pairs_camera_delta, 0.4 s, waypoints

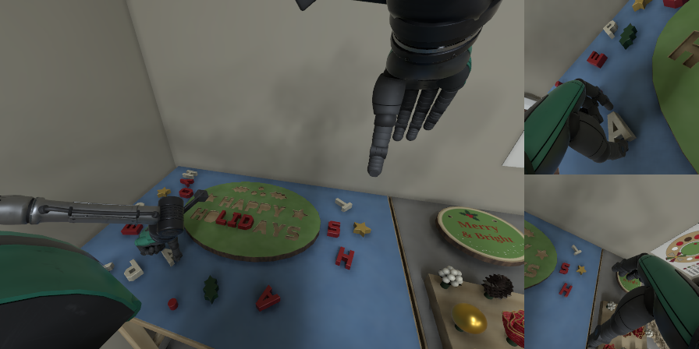R 163 -37 299, 5 84 54, 55 -48 69, 96, tips 15 -12 123, 21 106 124, 4 106 125, -13 107 122, -28 104 102. L -257 211 612, 4 83 55, 86 26 -45, 34, tips 15 -13 124, 15 -80 125, 7 -43 74, -10 -40 66, -21 -39 59. Base. Head 33 29. Camera 521, -5 -84 -55

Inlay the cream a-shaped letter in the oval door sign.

R: position x=+0 y=+0 z=+0 rotation rx=+0.2 ry=+0.0 rz=+0.0 | L: position x=+0 y=+1 z=+0 grip=-8 thumb thumb_x=+0 thumb_y=-6 thumb_z=+0 index index_x=+0 index_y=+7 index_z=+0 middle middle_x=-1 middle_y=+0 middle_z=+0 ring ring_x=+0 ring_y=+0 ring_z=-1 little little_x=+0 little_y=+0 little_z=+0 | base forward=+0 left=+0 turn_left=+0.0
